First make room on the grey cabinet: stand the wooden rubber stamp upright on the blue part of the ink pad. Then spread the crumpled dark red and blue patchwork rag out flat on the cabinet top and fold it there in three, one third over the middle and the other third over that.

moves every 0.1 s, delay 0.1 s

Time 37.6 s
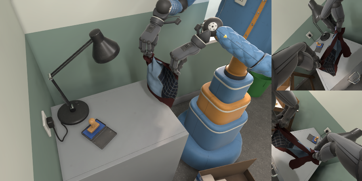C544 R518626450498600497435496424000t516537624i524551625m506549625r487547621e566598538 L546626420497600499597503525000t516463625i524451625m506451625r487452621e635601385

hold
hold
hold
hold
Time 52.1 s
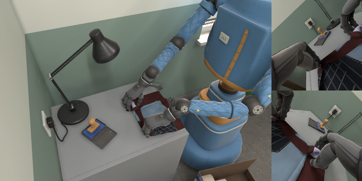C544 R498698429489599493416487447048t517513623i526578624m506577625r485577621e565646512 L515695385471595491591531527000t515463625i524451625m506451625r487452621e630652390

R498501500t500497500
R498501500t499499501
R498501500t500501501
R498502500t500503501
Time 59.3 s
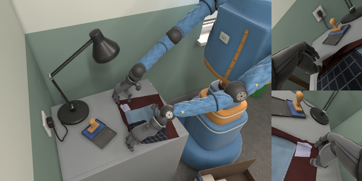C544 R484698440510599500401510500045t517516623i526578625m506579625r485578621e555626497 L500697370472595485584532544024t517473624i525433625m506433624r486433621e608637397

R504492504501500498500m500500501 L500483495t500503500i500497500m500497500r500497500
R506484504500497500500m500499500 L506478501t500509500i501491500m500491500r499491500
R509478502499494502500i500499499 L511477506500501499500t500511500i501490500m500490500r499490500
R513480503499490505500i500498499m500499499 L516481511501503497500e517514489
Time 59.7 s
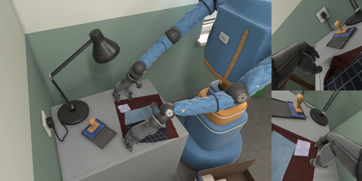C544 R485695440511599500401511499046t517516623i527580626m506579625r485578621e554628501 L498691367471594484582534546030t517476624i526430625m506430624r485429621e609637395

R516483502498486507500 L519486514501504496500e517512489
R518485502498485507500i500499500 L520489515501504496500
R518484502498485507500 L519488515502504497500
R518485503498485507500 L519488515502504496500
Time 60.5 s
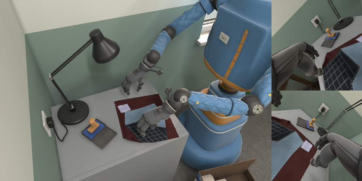C544 R498681442490599496410490458045t517516623i526578625m506578624r485578621e553638529 L514680380479597491590523537046t517484624i526422625m506422624r485422621e625647386

L504497503
hold
hold
hold
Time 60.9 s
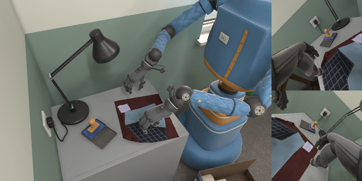C544 R500679442488599494414487451045t517516623i526578625m506578624r485578621e553638532 L517678382481598492591521536046t517484624i526422625m506422624r485422621e626647384

hold
R513507499500504498500t500494500i501506500m500505500r499506500 L511507504501502497500t500505500i500495500m500495500r500495500
R526516497501509496500t500488500i501511500m500511500r499511500 L521515508502504493500t500511500i501489500m500489500r499489500
R531519496502511496500t500488500i501511500m500511500r499511500 L526519510502505492500t500511500i501489500m500488500r499489500
R530518496502511496500 L525518510502505493500m500492500r499492500
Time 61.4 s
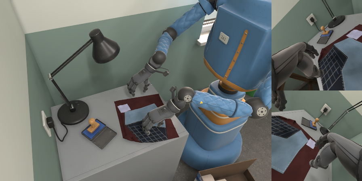C544 R508684442492600496409491459060t517509624i527585625m506585624r484585621e556641531 L523683385487599495594514533060t516491624i527415625m506415625r484415621e629648384

R530518496502511496500 L524518510503505493500
R528519497502510496500 L522519509503505493500i500499500
R519521498501506497500 L516520507502503495500
R510522499501503498500 L509521504501501497500
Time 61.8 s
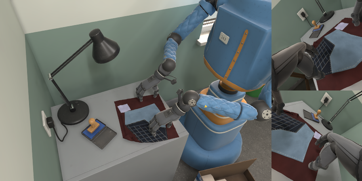C544 R520693440497600499404497473069t517504623i527589625m506590624r484590621e563647525 L533692389497600499597503526070t516496624i527411625m506410625r484410621e635651383

R504518500e503501496 L503519502500501499500
R502514501 L502515502
R499507506500497500500 L505507507500497500500
R499506511500494500500 L510504513500493500500t501500500
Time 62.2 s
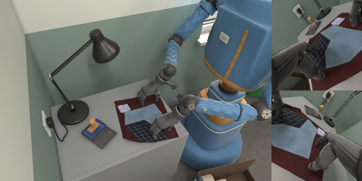C544 R521699440498600500403498475071t517503623i527589625m506590624r484590621e565648523 L534699390498600500597502525070t516497623i527411625m506410625r484410621e636652384

R497506514500492501500 L512504517500492500500
R498506515501492500500 L512504518500492500500t503501500
R498505516501492500500t498502501 L512504517500492500500
R498505515500493501500t498503501 L511502516500493500500t504501500
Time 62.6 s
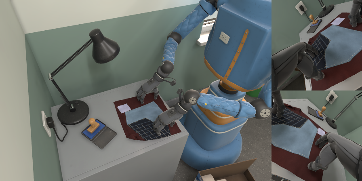C544 R520699444499600500407499464071t518502623i527590625m506590624r484590621e563648529 L539699396499600499593502536069t515496623i527411625m506409624r484410621e639655389

R499505510500496501500m500501501 L505493510t504502501
R501505506501498501500t498503500 L496482503500498500500m500501500
Rt497503500 L484479498500498500500t499500500e480490495
Rt499503500i500498500m500499500r500496500 L476485498500497499500e471483492
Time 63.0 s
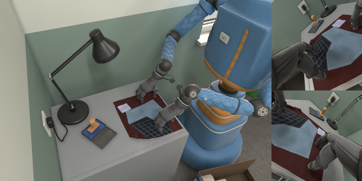C544 R519699446499600499409499459071t518502624i527590625m506590625r484590621e562647534 L539696399499600500591501541071t519498624i527411625m506410624r484410621e639657392

Rt500507500i500496500m500497500r501494500 L470491497500496498500e466481499
Rt500510500i500494500m500496500 L465494498501496498500
Rt500509500r500496500 L463495498501496498500
Rt500507500m500496500r500497500 L466496498501496498500
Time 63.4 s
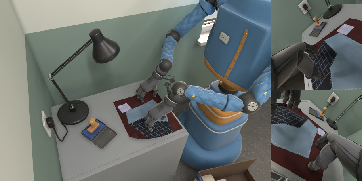C544 R519699447499600500409499458065t517505624i527585625m506588624r484584621e562647534 L524692398502600501588498547070t517497623i527411625m506410624r484410621e624649392

Rr500496500 L479497499
Rt500504500i500499500m500497500r500496500
hold
Rt500503500r500498500
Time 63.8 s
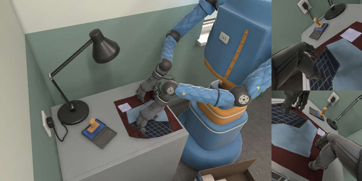C544 R519699447499600500409499458062t517506623i527584625m506585624r484580621e562647534 L517691397504600501587496549070t517497623i527411625m506410624r484410621e614643396

hold
Rr500499500
Rm500499500 L500500501
L494507504
L489513506
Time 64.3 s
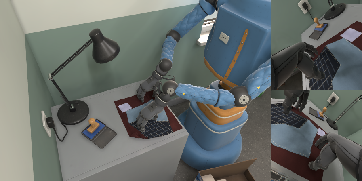C544 R519699447499600500409499458062t517506623i527583625m506584624r485579621e562647534 L516692397503600501587496549070t517497623i527411625m506410624r484410621e615643396

Rr500499500 L491514504
L496511498
L498506490500499501500
L498501482
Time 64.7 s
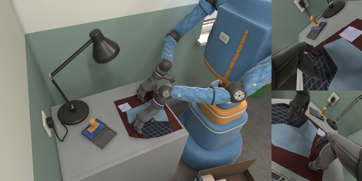C544 R519699447499600500409499458062t517506623i527583625m506584624r485578621e562647534 L513698398504600501587496549070t517497623i527411625m506410624r484410621e611641400

L498499479500499501500
L498499479500499501500
L498499480500499500500
L497498480500499500500
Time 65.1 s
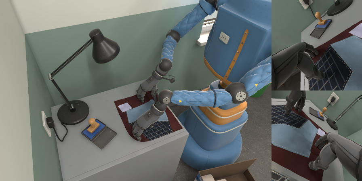C544 R519699447499600500409499458062t517506623i527583625m506584624r485578621e562647534 L512698390503600501586497550070t517497623i527411625m506410624r484410621e610639397

L498498480499499501500
L498498480499498501500
L498499480
L497498480
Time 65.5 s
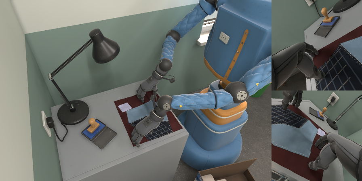C544 R519699447499600500409499458062t517506623i527583625m506584624r485578621e562647534 L510698380502600501585498552070t517497623i527411625m506410624r484410621e608636395

L498499480500499500500
L499497481
L500487489500499501500
L503478497
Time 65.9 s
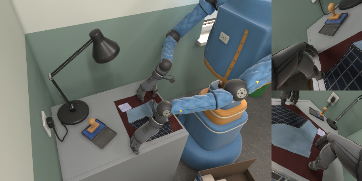C544 R519699447499600500409499458062t517506623i527583625m506584624r485578621e562647534 L509697371502600501585497553070t517497623i527411625m506410624r484410621e605631393

L512481510499501500500
L522487521499503500500
L529492528500504501500e532527490
L533494531500505501500e532525491
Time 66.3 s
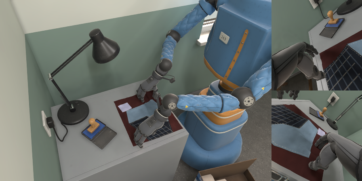C544 R519699447499600500409499458062t517506623i527583625m506584624r485578621e562647534 L514690375501600500585499552070t517497623i527411625m506410624r484410621e613638389

Rm500499500 L534495533500505500500e530522496
L534495533500505500500e528519499
L533495533500505501500e526516500
L532496531499505501500
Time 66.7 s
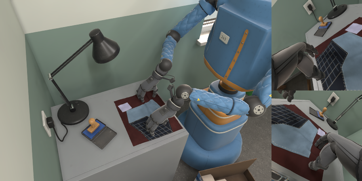C544 R519699447499600500409499458061t517506623i527583625m506584624r485578621e562647534 L530688391499600500589501545070t517497623i527411625m506410624r484410621e627648386

L521497521
L508499508
hold
hold
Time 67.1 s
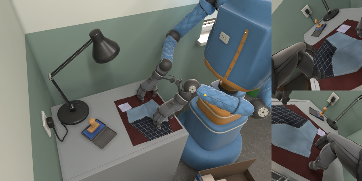C544 R519699447499600500409499458061t517506623i527583625m506584624r485578621e562647534 L536687398498600499591502542070t517497623i527411625m506410624r484410621e635653387

hold
hold
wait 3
L502511501
L503521502
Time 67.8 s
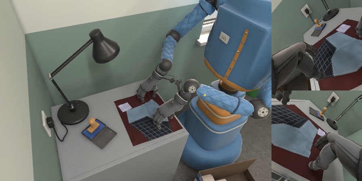C544 R519699447499600500409499458061t517506623i527583625m506583624r485578621e562647534 L536687398498600499591502542070t517497623i527411625m506410624r484410621e634653387

L504523502
L503519501
L502516501
L502511501
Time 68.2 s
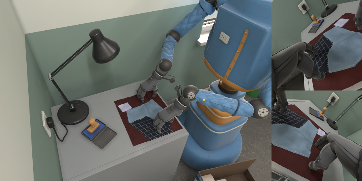C544 R519699447499600500409499458061t517506623i527583625m506583624r485578621e562647534 L538698398499600499591502542070t517497623i527411625m506410624r484410621e637655389

R504505504t500501500i500502500m500502500r500504500 L505504503
R507505505t500497501i501507501m500507501r499511500 L510503504
R509505506t500493500i501510500m500510500r499515500 L512503504
R510505506t499491500i501509499m500509500r499512500 L513503504
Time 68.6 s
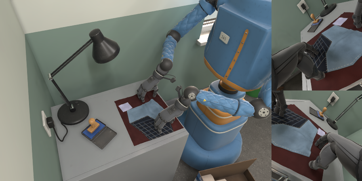C544 R520699447499600500409499459061t517508623i527586625m506586624r484582621e563647535 L539699399498600499591502542069t517496623i527411625m506410624r484410621e638655389

R510505506t500492500i500505499m500507500 L513503505
R510504505t500493500 L512503505
R507504504m500503500 L508503503
Ri500499500m500501500
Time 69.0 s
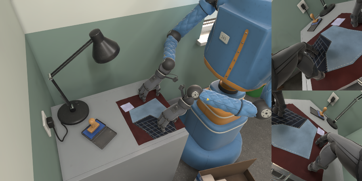C544 R524699449499600500409499459079t516499624i528594624m506595624r483593621e564648537 L544699401499600499591502542069t517496623i527411625m506410624r484410621e642657389

L503503500
Lt500502501
hold
Rt501498500m500500501
hold
R502502502t501499500 L503502500
R502492502 L503492500t501502499
R503482503500500501500t501501500i500496501m500498500r500498500 L504481501t500502499i500503500m500503500r500503500e500498493
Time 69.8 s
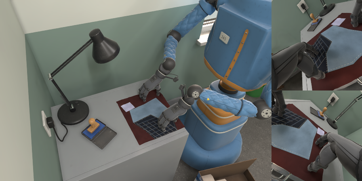C544 R524699449499600500409499458080t517498624i528594624m506595625r483594621e564648537 L544699401499600499591501542070t517496624i527411625m506410624r484410621e642657389

R507479505498501506500t500507500i499490501m500492500r501493500 L509480502497500506500t500495499i499505500m500505500r501508500
R514486508496502511500t500511500i499487500m500489499r501489500e507503515 L516487504495500511500t500489500i499505500m500505500r500505500
R518492510495503514500t499511500m500489500r501489500 L521492506494500514500t500494500i499505500m500505500r500505500
R518494511494503515500t500510500i500497500m500495500r500496500 L522494506493500515500t500495500i499505500m500505500r500504500
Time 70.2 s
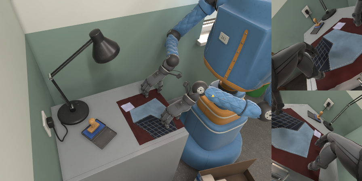C544 R527692451490599497409490460066t517504624i527585625m506588625r484587621e565649542 L547692402491599495590510542062t517493623i527415625m506414624r484416621e648658387

R518496511494503516500t500503500i500499500m500495500r500497500 L522495506493500515500t499500500i500501500m500501500
R518496511494503516500t500503500 L521495506494500515500t500490500i500505500m500502500
R518496511495503515500t500504500i500496500 L521496507494500515500t500499500i500502500m500502500
R518496511495503515500t501519497i499488498m500494499 L522496506493500515500t501494500i500504500
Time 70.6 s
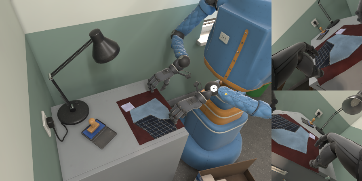C544 R534690456467594488413465467053t517511624i527581625m506581625r484581621e574653549 L556690404468594485585535539054t517488624i527419625m506418624r484419621e664661388

R517496510494503516500t500501500i500499500m500499500e516506510 L521496506493500516500t500502500i500499500
R517498510494502516500i500503500m500501500 L520498506493500516500i500499500
R514503508495500515500 L516503505493500515500e524499507
R511508506495499515500i500503500 L513508503493500515500
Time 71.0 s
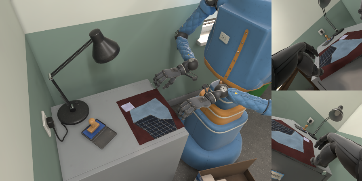C544 R540688460445582482422442474044t517518624i526577625m506579624r484581621e581656554 L564688407448582476574558534049t517485624i527420625m506420625r484419621e679661392

R508511504494497515500 L509512503493500515500
R507514504494496515500 L507514504494500514500
R506515504495496516500 L507515503494500514500
R507515503495496515500 L507515502493500515500
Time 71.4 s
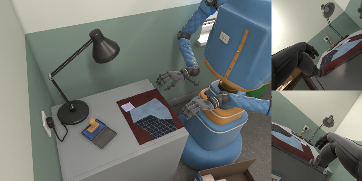C544 R543692462429565473439424478050t517514624i527580625m506580624r484581621e586657556 L568692408431565468559576527050t517486624i527420625m506420625r484419621e684661396

R506514503494496515500 L506514502493500516500
R505513503494496514500 L505513503494500514500
R504508502497497509500 L503507503497501508500
L501501501499501503500
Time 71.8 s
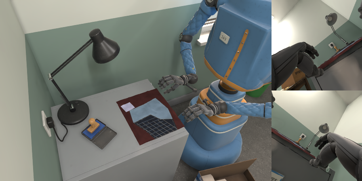C544 R546699463418545463459411482050t517514624i527580625m506580624r484581621e588659552 L570698409419545462541589518050t517486624i527420625m506420625r484419621e679663397

hold
L501499500
hold
hold
hold
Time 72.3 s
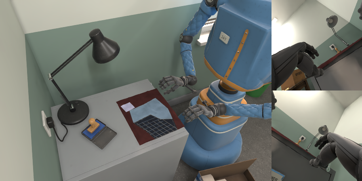C544 R546699463418542462462409482050t517514624i527580625m506580624r484581621e588660552 L570699409417542463539591517050t517486624i527420625m506420625r484419621e678663397

R500500500
hold
hold
hold
R497504499t500506500i499495500m500495500r501494500 L497504500t500494500i499506500m500506500r501506500
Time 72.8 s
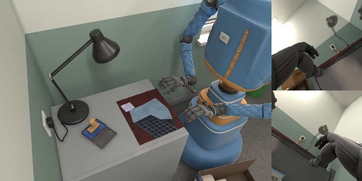C544 R546699463418542462462409482050t517514624i527580625m506580624r484581621e588660552 L570699409417542463539591517050t517486624i527420625m506420625r484419621e678663397

R494509498t500512500i499489500m500489500r501489500 L493509499t500489500i499511500m500511500r501511500
R492510497t500512500i499488500m500488500r501488499 L491510499t500488500i499512500m500512500r501512500
R492509498t500504499i500498500m500499500r500494499 L492509499t500495500i500502500m500501500r501506500
R494505498t501516496i499492498m500496499r500496500 L493505499t501484496i499508498m500504499r500504500
